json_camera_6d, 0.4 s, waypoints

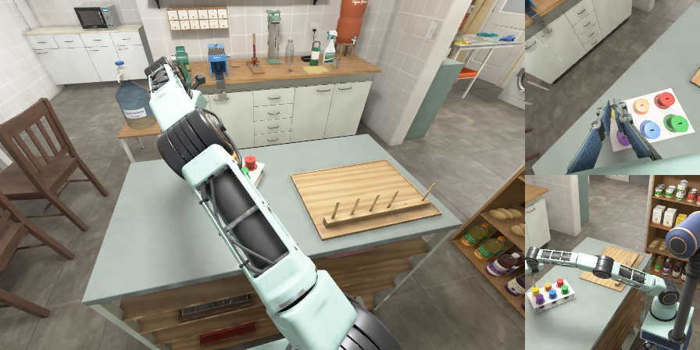R -203 -190 853, 20 26 94, 93 24 -27, 9. Base. Camera 643, 0 -74 -67
{"arm": {"position": [-0.203, -0.190, 0.853], "rotation": [0.294, -0.935, 0.198, 0.934, 0.237, -0.269], "gripper": 0.009}, "base": [0.000, 0.000, 0.000]}

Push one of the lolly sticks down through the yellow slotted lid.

{"arm": {"position": [-0.202, -0.177, 0.864], "rotation": [0.293, -0.935, 0.200, 0.934, 0.236, -0.267], "gripper": 0.000}, "base": [0.000, 0.000, 0.000]}
